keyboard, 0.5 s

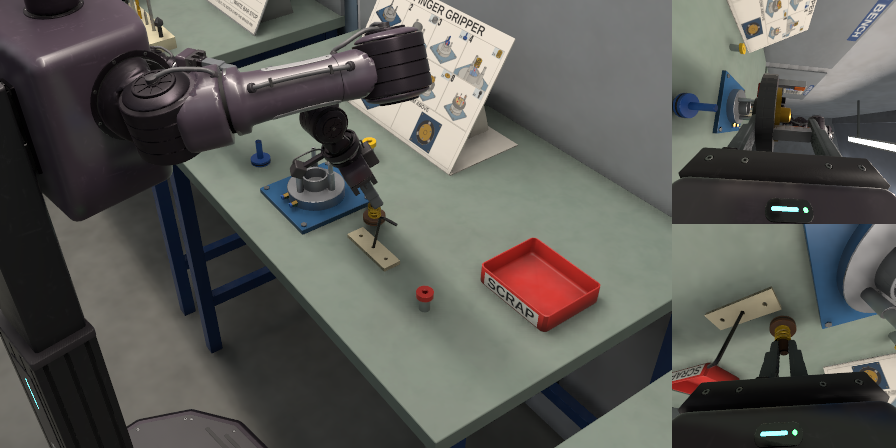R 32 892 1180, 40 91 12, -29 0 96, 12. L -249 790 1444, 89 0 -46, 0 -100 1, 68. Base. Camera 963, -3 63 78, 100 4 0

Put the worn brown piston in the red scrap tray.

R> d6 r22 w2 x12 L> x40
